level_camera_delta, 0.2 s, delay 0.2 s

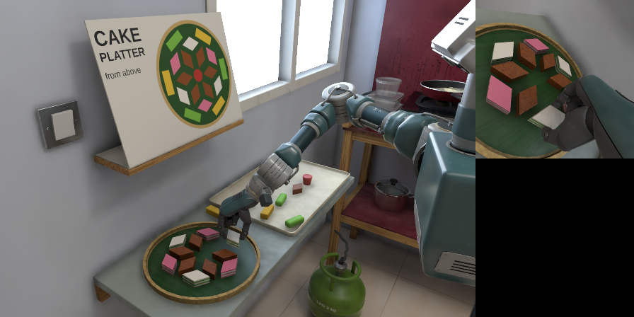R -8 611 820, 0 100 0, -99 0 10, 18, tips 15 25 124, 15 70 126, 7 45 64, -10 42 58, -21 41 53. Base. Camera 666, 0 42 91, 100 -1 0

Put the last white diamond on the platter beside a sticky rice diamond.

R498517503500500501485t500507499i501493499m500500500r500500500l500500501 B500500500
